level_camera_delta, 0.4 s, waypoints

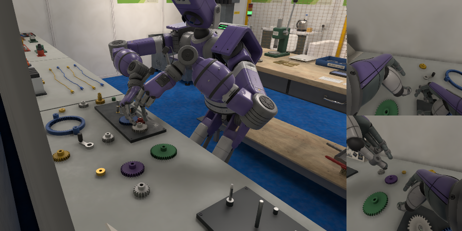R -125 444 902, 41 83 -38, -68 0 -73, 23, tips 15 20 124, 15 73 125, 7 43 74, -10 40 66. L -106 347 844, -50 82 28, 50 0 87, 22, tips 15 -21 124, 15 -73 125, 7 -43 74, -10 -40 66. Camera 539, 0 42 91, 100 -1 0

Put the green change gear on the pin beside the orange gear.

R574534435501480500501t500501500i500499500m500500500r500500499 L548500364500470499501t500499500i500501500m500500500r500500499
